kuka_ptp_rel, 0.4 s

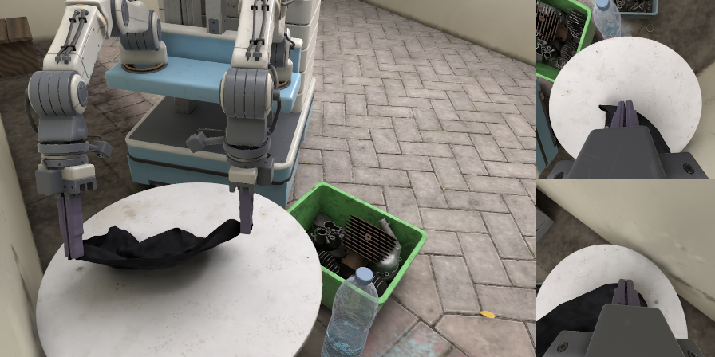R joints -16 59 44 0 49 29, 958 16 454, 45 14 -88, -17 -96 -24, 2. L joints 8 47 62 -1 68 85, 838 269 457, 5 2 -100, 100 6 5, 2. Torso joints 163. Camera 1322 392 960, -77 -14 -62, -21 98 4

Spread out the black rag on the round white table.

R: PTP_REL {A1 0.54, A2 -5.58, A3 -0.29, A4 -0.24, A5 2.87, A6 8.02}
R: GRIP(1.2)
L: PTP_REL {A1 0.47, A2 2.44, A3 -16.40, A4 -0.93, A5 6.22, A6 -18.53}
L: GRIP(0.0)
